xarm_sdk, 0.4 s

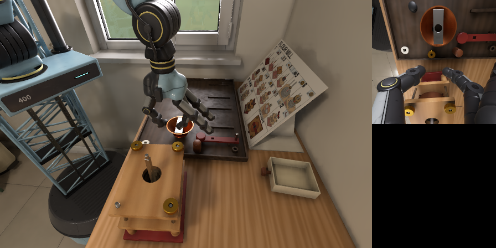R 616 164 1001, 0 0 -100, 90 43 0, 37, tips 0 -31 176, 30 124 157, 0 29 178, -30 124 157. Camera 912 -141 1364, -46 60 -66, 81 59 -3
arm.set_servo_cartesian([615.6, 164.1, 1000.7, 179.9, -0.1, 115.5])
arm.set_gripper_position(207)
arm.move_thumb(0.0, -31.0, 176.0)
arm.move_index(30.3, 124.4, 157.3)
arm.move_middle(0.0, 29.3, 178.4)
arm.move_ring(-30.3, 124.5, 157.0)

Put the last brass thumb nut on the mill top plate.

arm.set_servo_cartesian([607.2, 166.8, 946.7, 179.9, -0.4, 123.3])
arm.set_gripper_position(205)
arm.move_thumb(0.0, -30.8, 175.9)
arm.move_index(30.3, 124.4, 157.5)
arm.move_middle(0.0, 29.4, 178.4)
arm.move_ring(-30.3, 124.4, 157.1)
